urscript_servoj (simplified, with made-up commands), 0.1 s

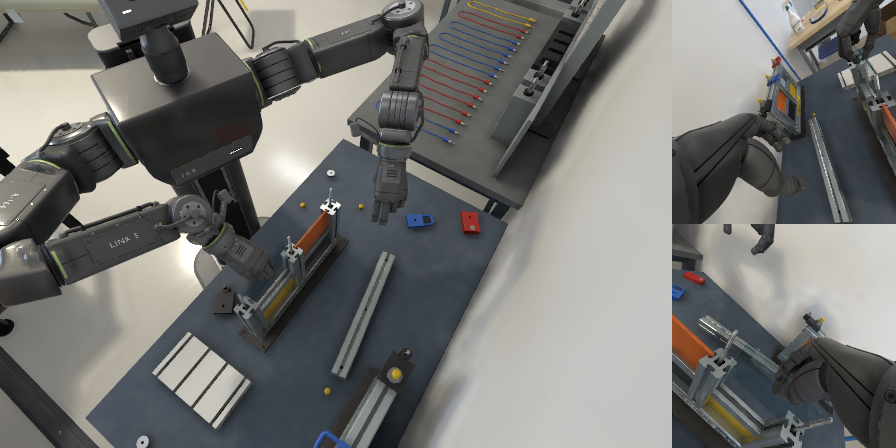R joints 113 40 -113 141 50 -59 90, 394 -35 272, 4 11 -99, 89 45 8, 2, tips 13 34 104, 17 50 105, 3 48 104, -8 34 56, -18 33 50. L joints 132 74 -121 125 98 -55 11, 444 226 342, 0 0 -100, -77 64 0, 42, tips 13 -12 105, 20 -66 105, 5 -67 105, -9 -34 55, -18 -33 50. Torso joints 721. Base. Camera 717 -99 965, -40 31 -86, 58 81 2
right: servoj([1.9665, 0.7044, -1.9746, 2.4628, 0.8790, -1.0369, 1.5721])
right: rq_move(249)
right: set_thumb([0.013, 0.034, 0.104])
right: set_index([0.017, 0.050, 0.105])
right: set_middle([0.003, 0.048, 0.104])
right: set_ring([-0.008, 0.034, 0.056])
right: set_little([-0.018, 0.033, 0.050])
left: servoj([2.3061, 1.2864, -2.1137, 2.1895, 1.7091, -0.9575, 0.1914])
left: rq_move(122)
left: set_thumb([0.013, -0.012, 0.105])
left: set_index([0.020, -0.066, 0.105])
left: set_middle([0.005, -0.067, 0.105])
left: set_ring([-0.009, -0.034, 0.055])
left: set_little([-0.018, -0.033, 0.050])
set_torso([0.721])
set_base([0.000, 0.000, 0.0000])

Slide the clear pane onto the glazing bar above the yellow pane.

right: servoj([1.9625, 0.6628, -1.9793, 2.4613, 0.8634, -1.0807, 1.5878])
right: rq_move(255)
right: set_thumb([0.013, 0.041, 0.101])
right: set_index([0.017, 0.047, 0.104])
right: set_middle([0.003, 0.045, 0.102])
left: rq_move(120)
left: set_middle([0.005, -0.068, 0.105])
set_base([0.000, 0.000, -0.0003])
